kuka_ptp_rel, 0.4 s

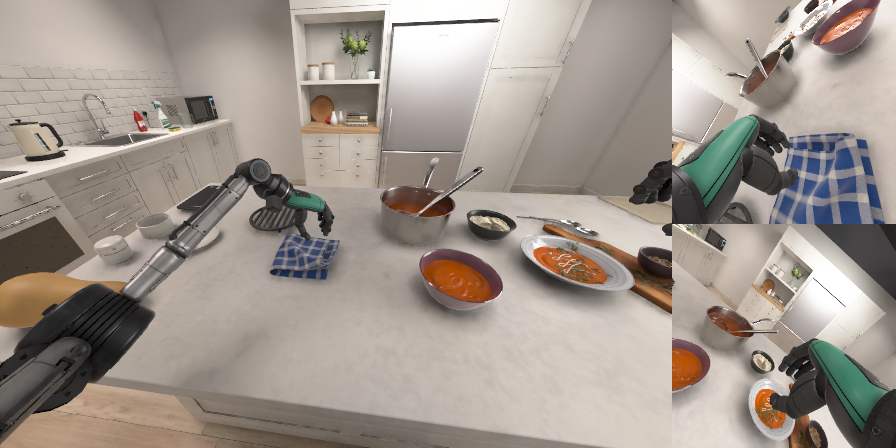R joints 116 104 -82 122 -90 54 -168, 466 -393 250, 42 8 -91, 90 14 42, 35, tips 15 22 125, 21 72 126, 4 73 125, -12 73 122, -28 74 109. L joints 67 30 -38 77 73 -76 -34, 629 126 66, 11 -6 -99, -49 87 -10, 33, tips 15 -23 124, 21 -70 125, 4 -71 125, -12 -71 122, -28 -73 109. Torso joints 240. Camera 150 11 403, 84 11 -53, 12 -99 -2

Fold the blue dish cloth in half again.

R: GRIP(35.1)
L: PTP_REL {A1 7.66, A2 -8.16, A3 -0.27, A4 -20.44, A5 10.77, A6 -11.95, A7 -34.01}
